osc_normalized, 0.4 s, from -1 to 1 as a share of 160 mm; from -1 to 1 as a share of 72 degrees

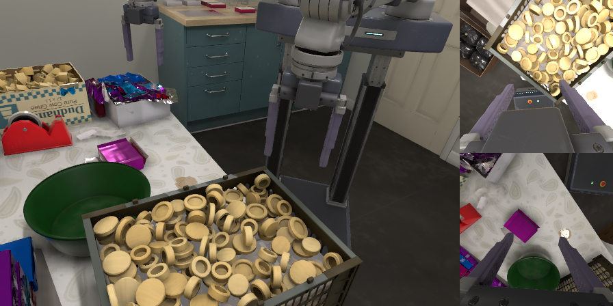R 439 -535 319, 0 0 -100, 0 100 0, 80. L 780 -82 319, 0 0 -100, 0 -100 0, 80. Camera 1253 -85 605, -82 -19 -54, -27 96 7

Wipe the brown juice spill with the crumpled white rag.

[-0.015, -0.043, -0.002, 0.001, 0.001, -0.063, 0.00, -0.026, 0.037, -0.001, 0.000, 0.000, 0.000, -1.00]
